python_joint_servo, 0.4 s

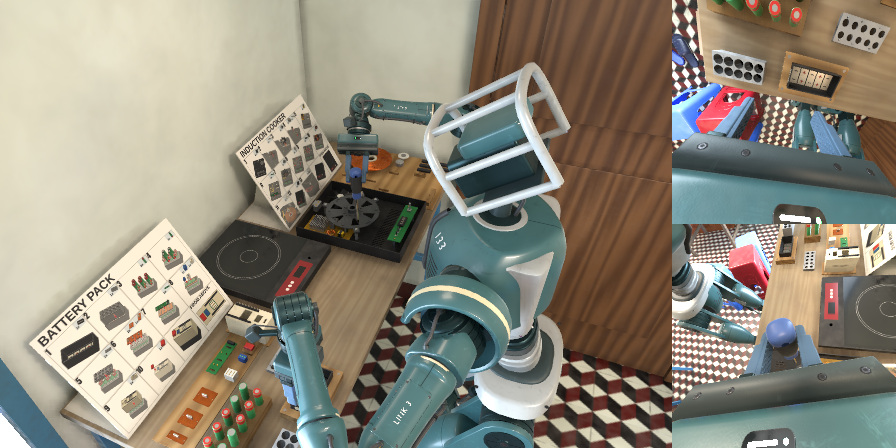R joints 91 65 -84 87 -41 92 -81, 436 -264 1056, -22 72 -66, 96 28 -1, 32. L joints 63 81 -54 134 -86 99 52, 312 312 970, 0 -1 -100, 1 -100 1, 80. Torso joints 372. Base. Camera -23 805 1856, 34 -69 -64, -91 -41 -4
right.servo_j([1.596, 1.142, -1.461, 1.510, -0.715, 1.604, -1.410])
right.gripper.move(0.032)
left.servo_j([1.095, 1.416, -0.943, 2.332, -1.510, 1.728, 0.906])
left.gripper.move(0.080)
torso.move(0.372)
base.move(0.000, 0.000, 0.000)

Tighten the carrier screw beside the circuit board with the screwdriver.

right.servo_j([1.507, 1.190, -1.455, 1.424, -0.650, 1.554, -1.482])
right.gripper.move(0.000)
left.servo_j([1.094, 1.416, -0.943, 2.332, -1.510, 1.727, 0.906])
